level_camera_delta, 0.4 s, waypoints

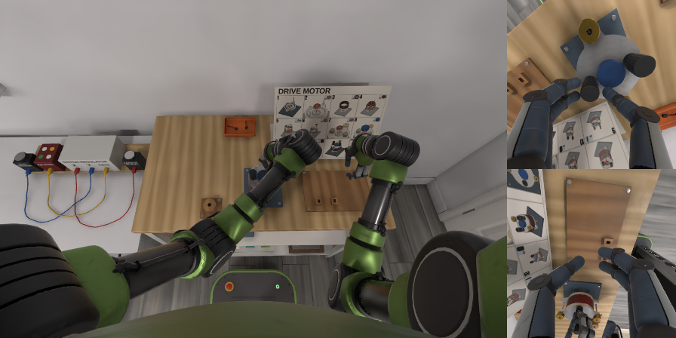R 322 715 380, 0 100 0, 22 0 -98, 20, tips 0 -19 145, 12 18 147, -12 18 146. L 71 762 391, 0 100 1, -83 -1 56, 31, tips 0 25 146, 12 -23 147, -12 -24 147. Base. Head 0 62. Camera 1755, 0 88 47, 100 0 0

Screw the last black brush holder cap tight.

R500500500500500500501t500499500i500500500m500500500 L500500500500497500498t500497500i500503500m500504500 B500500500
